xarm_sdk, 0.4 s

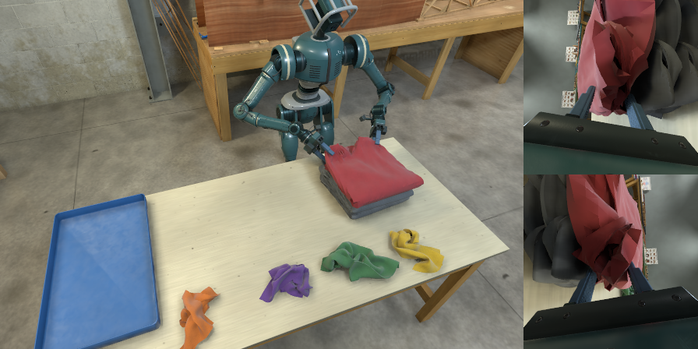R 513 -147 943, 78 51 -38, 34 17 93, 54. L 514 114 942, 77 -50 -38, -34 17 -92, 54. Base. Camera 1485 -821 1938, -67 23 -70, 33 95 0
right.set_servo_cartesian([513.3, -146.5, 942.8, 112.1, -2.4, 122.1])
right.set_gripper_position(416)
left.set_servo_cartesian([514.1, 114.1, 942.2, -112.5, -2.5, -122.1])
left.set_gripper_position(418)
base.move(0.0, 0.0, 0.0)

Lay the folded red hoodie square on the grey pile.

right.set_servo_cartesian([485.4, -169.4, 946.2, 113.8, -3.7, 121.8])
left.set_servo_cartesian([484.5, 138.1, 945.2, -114.2, -3.4, -122.0])
base.move(0.0, -0.1, 0.0)
